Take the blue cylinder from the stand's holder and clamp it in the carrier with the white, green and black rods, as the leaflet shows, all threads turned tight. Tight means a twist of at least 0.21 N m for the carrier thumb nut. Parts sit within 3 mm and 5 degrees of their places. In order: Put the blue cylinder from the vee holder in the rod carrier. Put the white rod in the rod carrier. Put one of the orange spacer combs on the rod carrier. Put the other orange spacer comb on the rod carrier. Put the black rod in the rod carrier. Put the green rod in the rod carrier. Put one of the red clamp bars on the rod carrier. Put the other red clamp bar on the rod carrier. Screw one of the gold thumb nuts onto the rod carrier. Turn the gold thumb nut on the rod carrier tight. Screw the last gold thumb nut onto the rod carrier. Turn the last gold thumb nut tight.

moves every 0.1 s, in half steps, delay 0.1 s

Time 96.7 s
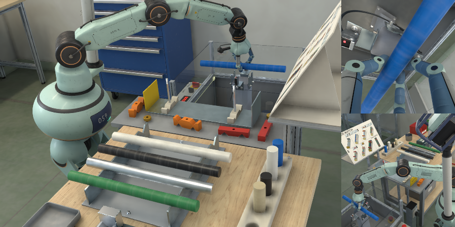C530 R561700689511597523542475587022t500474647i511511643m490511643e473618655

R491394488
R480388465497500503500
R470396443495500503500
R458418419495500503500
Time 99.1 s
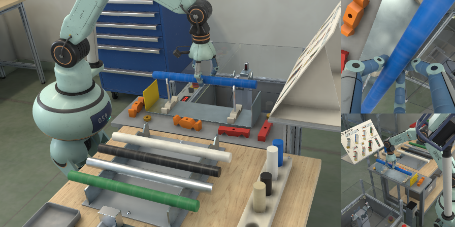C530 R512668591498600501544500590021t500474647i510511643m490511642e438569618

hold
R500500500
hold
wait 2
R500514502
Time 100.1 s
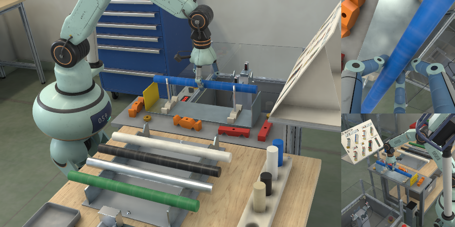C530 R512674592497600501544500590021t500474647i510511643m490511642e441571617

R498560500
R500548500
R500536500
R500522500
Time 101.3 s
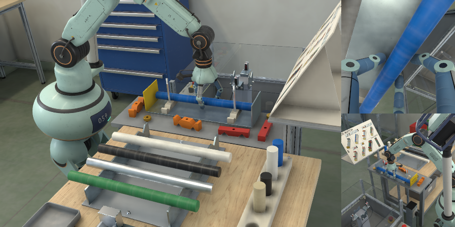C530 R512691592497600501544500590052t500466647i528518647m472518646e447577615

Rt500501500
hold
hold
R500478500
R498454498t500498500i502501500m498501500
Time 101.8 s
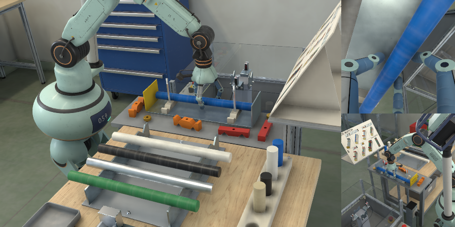C530 R512691592497600501544500590054t500465647i530517647m470517646e447577615

R494434493
R490424480
R479430447
R464444416
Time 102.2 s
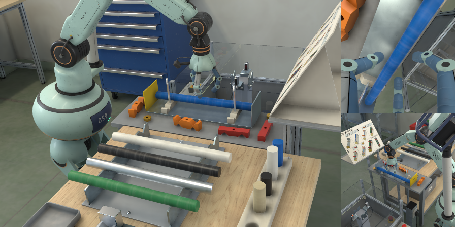C530 R511676589498600501544500590058t500463647i532518647m468518646e442572616

R455464395500500500500
R452482390500500498500
R449492386
R449496384
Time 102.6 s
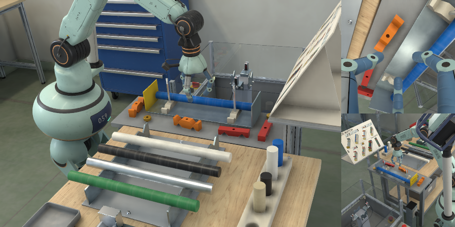C530 R501669566499600501544499590058t500463647i532518647m468518646e435570609

R448500382
R448500382
R448502382
R451500384
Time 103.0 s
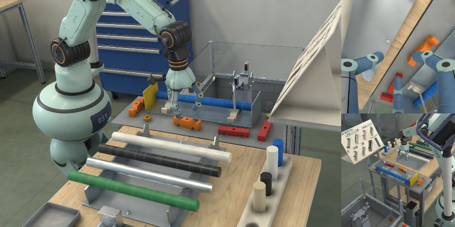C530 R490669541499600502544499590058t500463647i532518647m468518646e433574598

R452500390498500498500
R457500403
R468500427
R479500451
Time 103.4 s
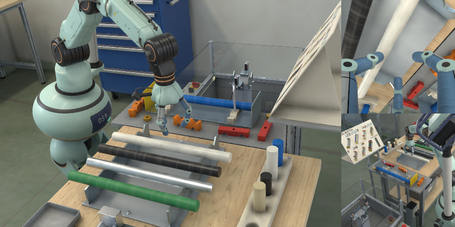C530 R480669518500600501544499590058t500463647i532518647m468518646e431581586

R491500475
R496500493
hold
hold
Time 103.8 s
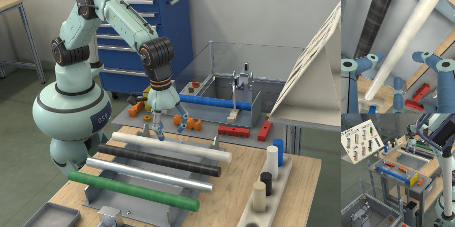C530 R479669513500600501544499590058t500463647i532518647m468518646e430584582

R502518502
R502536502
R502548502
R500548502498498500500
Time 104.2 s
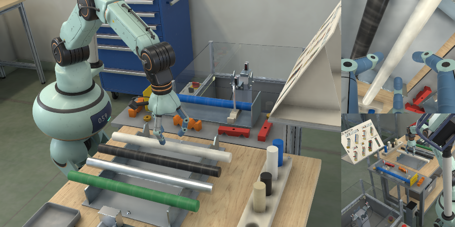C530 R479674514500600501544500590058t500463647i532518647m468518646e431585581

R500544502
R500536500
R500520500
hold
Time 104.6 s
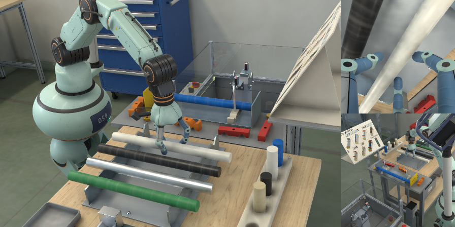C530 R479683514499600500543500590058t500463647i532518647m468518646e432588580

R500500500
Rt500506500i494497500m505497500
Rt500512500i489494500m510494500
Rt500512500i489494500m510494500
Rt500512500i489493500m510494500
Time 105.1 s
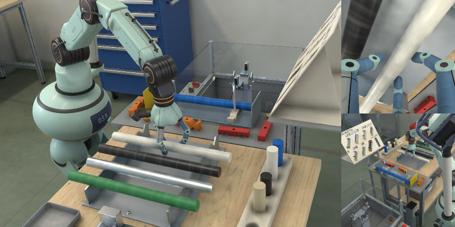C530 R479683514499600500543500590048t500469647i528516647m472516646e432588580

Rt500502499i494496499m501500499
Rt500506497i493495496m506496497
Rt500512494i487491492m512492493
Rt500516493i484489490m516490492
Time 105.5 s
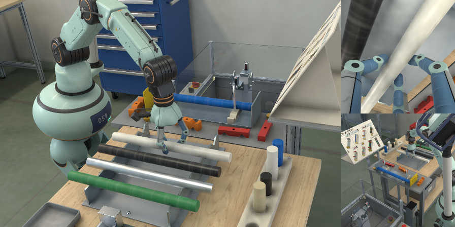C530 R479683514499600500543500590036t500472647i520513647m478514646e432588580

Rt500515494
Rt500516494m511491495
Ri491490495m508491496
Rm507491496
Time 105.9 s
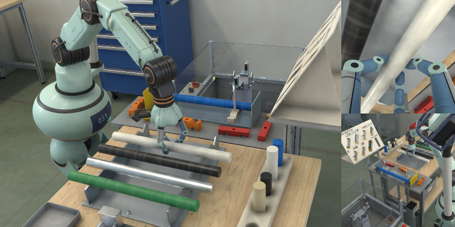C530 R479683514499600500543500590027t500473647i513513643m486512643e432588580

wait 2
Ri493489495m506491496
R498496500
R498494500
hold
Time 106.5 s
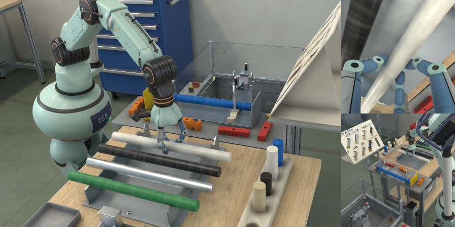C530 R479683514499600500543500590026t500473647i513512644m487512643e432588580

Ri494489495m505490496
hold
hold
R500476500
R500454502
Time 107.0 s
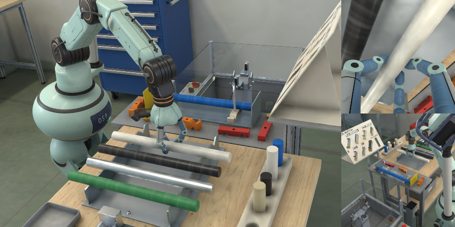C530 R479683514499600500543500590026t500473647i513512644m486512643e432588580

R502448508
R506454517t500517493i495488495m505489496
R519464543
R531476571
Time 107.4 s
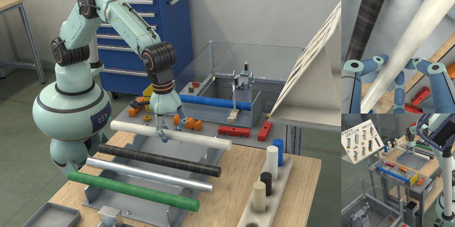C530 R480672516500600500543500590026t500472647i513512644m486511643e431584583

R541486598
R546490613
R550490620
R550490620502500500500
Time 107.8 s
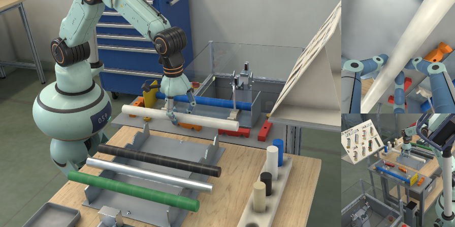C530 R489670538499600499543501590026t500472647i513511643m486511643e432576594

R550490620
R550490618i496488496m504489496
R546490613
R540492600
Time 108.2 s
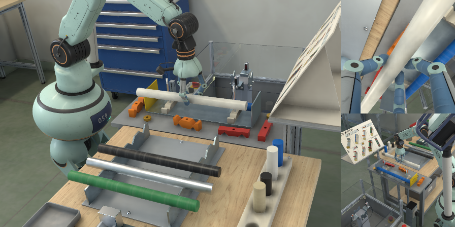C530 R499668564500600500543501590026t500472647i513511644m486511643e433570607

R530494575
R521496549
R511496524
Rt500518493m503489497
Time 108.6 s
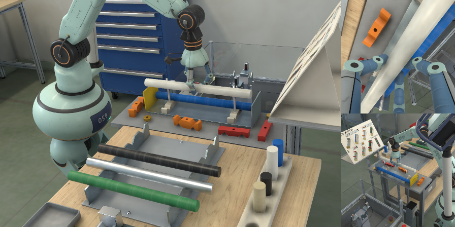C530 R505668578499600500543500590026t500472647i513511644m486511643e435568613

hold
hold
hold
Ri497488496m503489496
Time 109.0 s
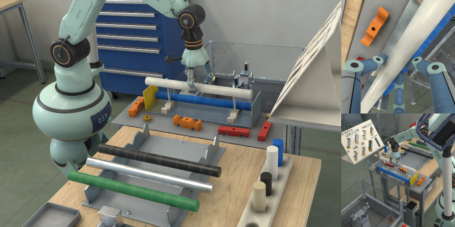C530 R505668579500600500543500590026t500472647i513511644m486511644e435568614

R500500498
hold
R500498500
hold
hold
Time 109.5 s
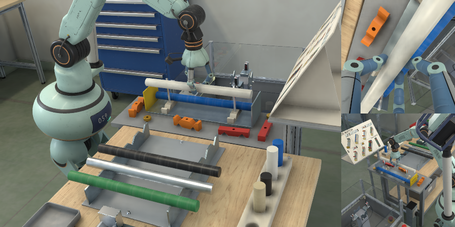C530 R505668578500600500543500590026t500472647i514511644m486511643e435568614

R500518502t500519492i497488497m502489497
R500540502
R500560502
R500568500
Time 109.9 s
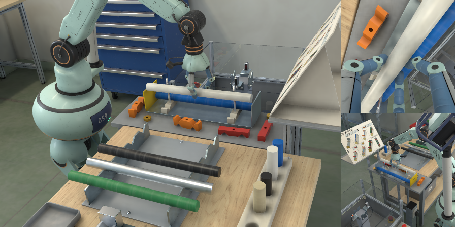C530 R505674579499600500543500590026t500472647i514511644m486511644e437569613

R500566500
R498556500
R498538500
R500524500t500514495i496494498m501492498
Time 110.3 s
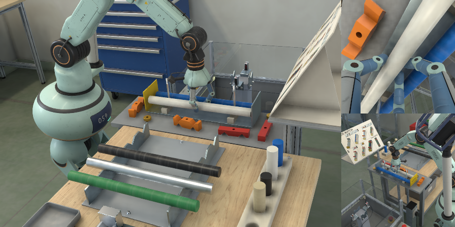C530 R505688579499600500543500590026t500472647i514511644m486511644e442574611

R500510500t500505498i499497499m500497499
Rt500499500i501501500m499501500
Rt500497500i503502500m497502500
Rt500496500i505502501m495502501
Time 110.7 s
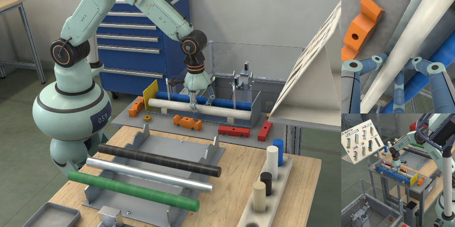C530 R505690579500600500543500590029t500470647i514512644m485511644e443575610

Rt500492499i515506501m486506502
Rt500495499i513505502m488505502
Rt500499500i510504502m491504502
Rt500502500i505501501m495502501
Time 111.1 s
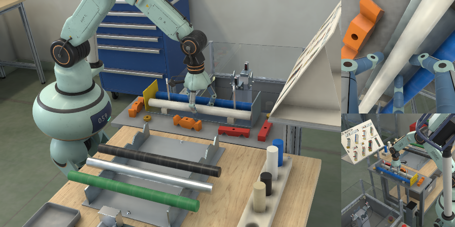C530 R505690579500600500543500590050t500463647i526517646m474516646e443575610

hold
hold
R500478500
R498450500
R494422501
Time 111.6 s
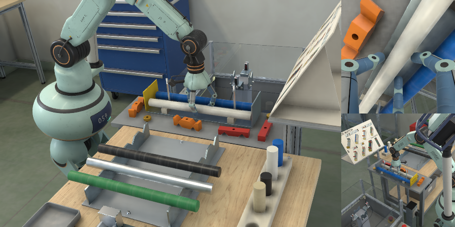C530 R505688579500600500543500590053t500465647i529517647m471518646e442575610

R489406504500496500500
R466396513500490500500
R439398523500482500500
R411422531500474500500
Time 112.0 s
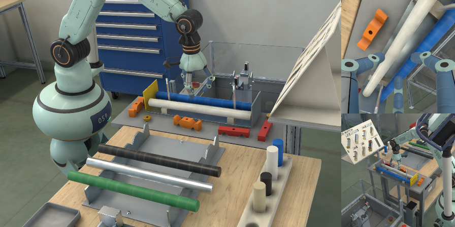C530 R500666581500600500538500592053t500465647i529517647m470518646e428562617

R392450539500466500500
R380474544500464500500
R377490545500462500500
R375504545498462500500
